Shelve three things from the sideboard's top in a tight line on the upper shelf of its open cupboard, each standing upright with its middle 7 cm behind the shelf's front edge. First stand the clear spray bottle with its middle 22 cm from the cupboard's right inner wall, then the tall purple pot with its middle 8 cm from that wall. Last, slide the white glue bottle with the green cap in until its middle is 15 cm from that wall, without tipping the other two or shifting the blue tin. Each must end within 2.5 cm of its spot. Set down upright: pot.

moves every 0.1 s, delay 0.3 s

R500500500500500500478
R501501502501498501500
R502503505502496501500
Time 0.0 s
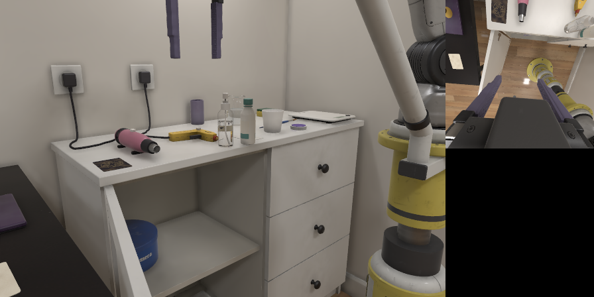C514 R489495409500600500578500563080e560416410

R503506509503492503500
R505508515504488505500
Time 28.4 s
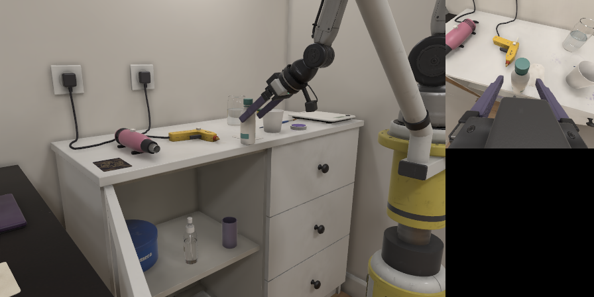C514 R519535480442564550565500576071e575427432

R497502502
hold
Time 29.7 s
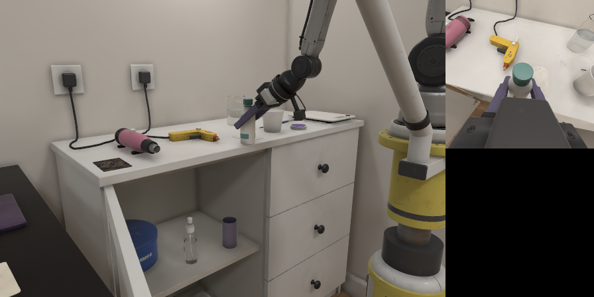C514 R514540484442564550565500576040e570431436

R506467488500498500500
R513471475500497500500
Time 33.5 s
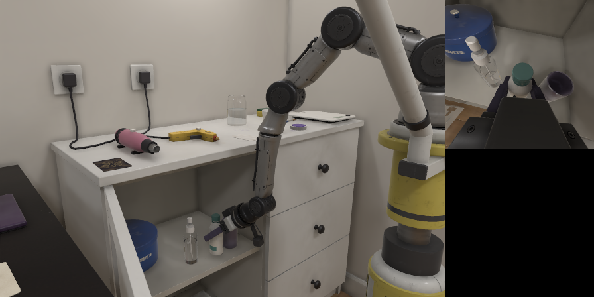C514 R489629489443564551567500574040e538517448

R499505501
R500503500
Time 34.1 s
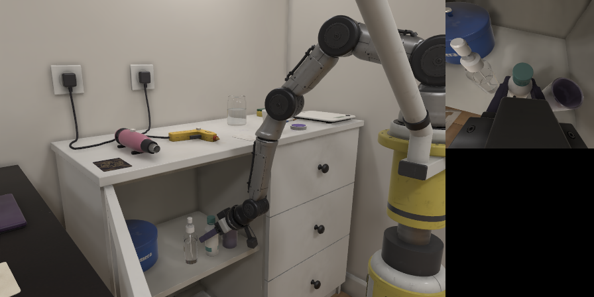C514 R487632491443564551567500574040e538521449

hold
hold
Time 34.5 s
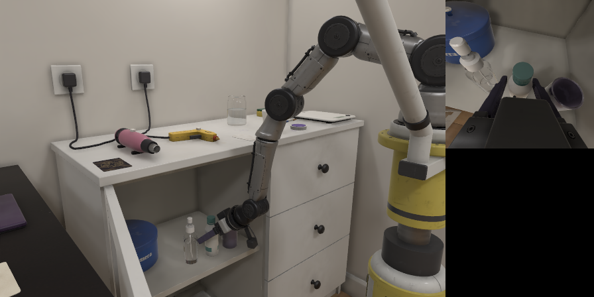C514 R487632491443564551567500574055e538521449

R506497495
R511494491
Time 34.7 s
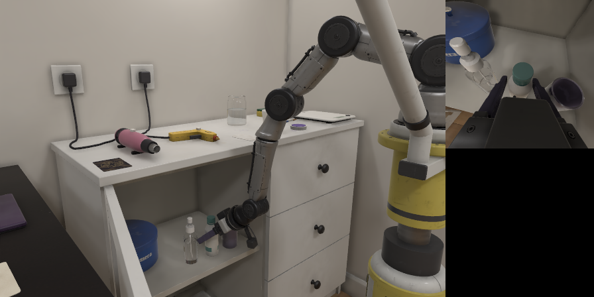C514 R487632490443564551567500574055e538521449

R516491486
R521489481
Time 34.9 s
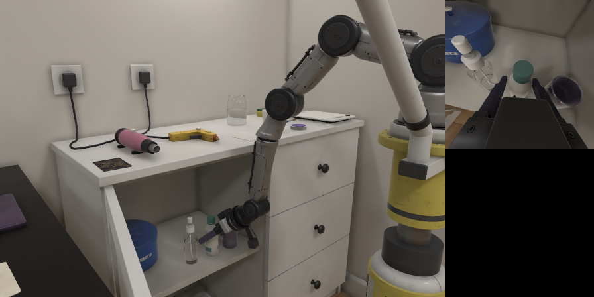C514 R488632490443564551567500574055e538521449

R526487477
R529486475
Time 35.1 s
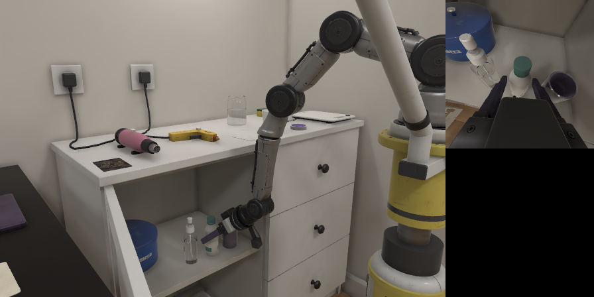C514 R492630486443564551567500574055e538517447

R528486476
R525487478
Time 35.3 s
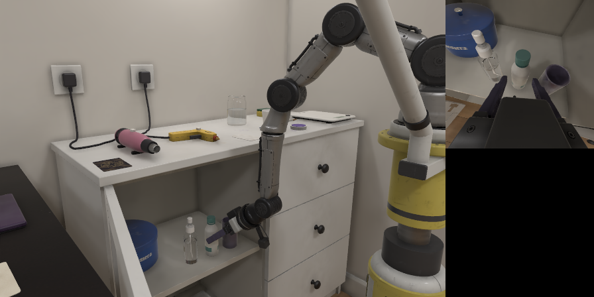C514 R497627481443564551567500574055e539514445

R521489481
R515493487
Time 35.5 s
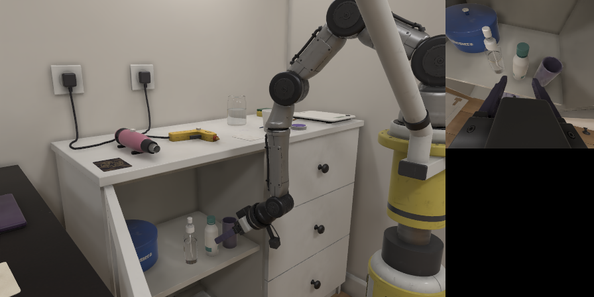C514 R504623475443564551567500574055e540510443

R509496493
R504498497
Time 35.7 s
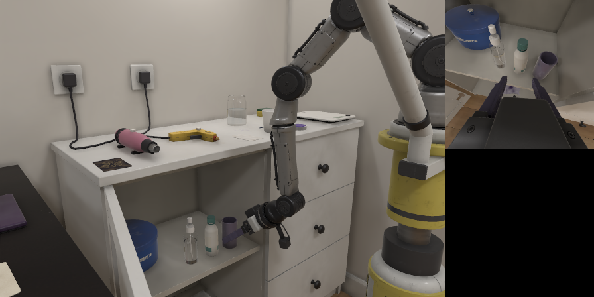C514 R508621471443564551567500574055e540507440

R501500499
hold
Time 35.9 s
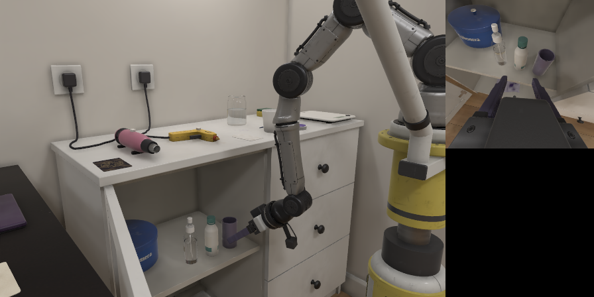C514 R510620469443564551567500574055e540507440

hold
hold
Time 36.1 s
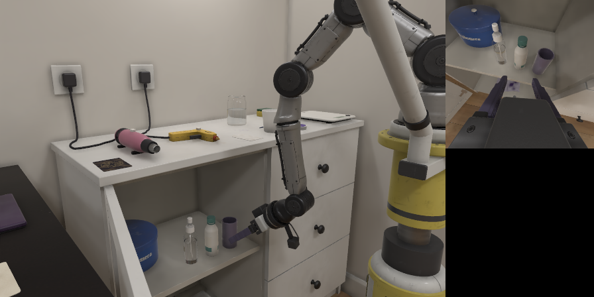C514 R511620469443564551567500574055e540507439

hold
hold
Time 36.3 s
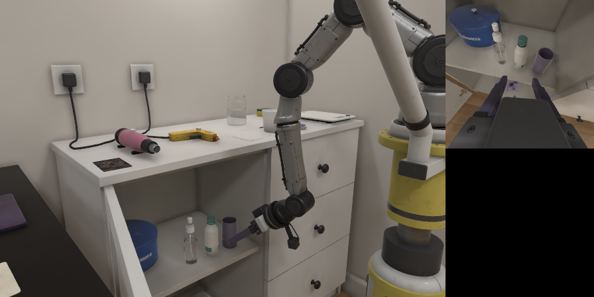C514 R511620469443564551567500574055e540507439

hold
hold
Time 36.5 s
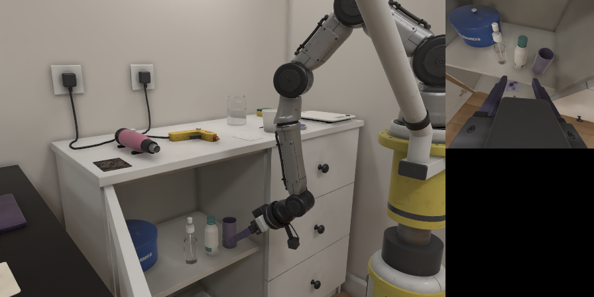C514 R511620469443564551567500574055e540507439

hold
hold
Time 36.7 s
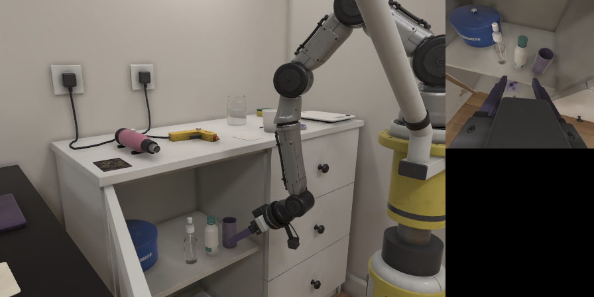C514 R511620469443564551567500574055e540507439

hold
hold
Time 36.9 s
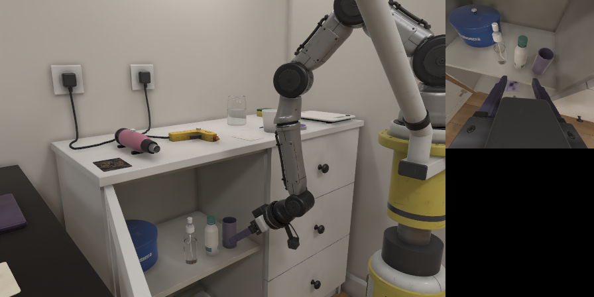C514 R511620469443564551567500574055e540507439

done
